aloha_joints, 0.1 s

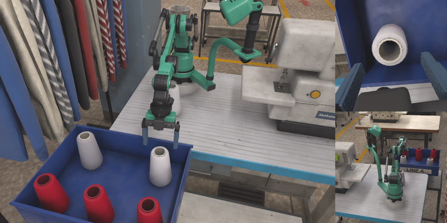R joints -50 48 104 0 78 0, 311 365 113, 13 15 -98, 76 -65 0, 76. Camera 537 800 610, -39 -68 -62, -86 51 -1
[-0.866, 0.846, 1.814, -0.002, 1.370, -0.001, 1.00]

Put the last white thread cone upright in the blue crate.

[-0.865, 0.576, 1.793, -0.003, 1.370, 0.008, 1.00]
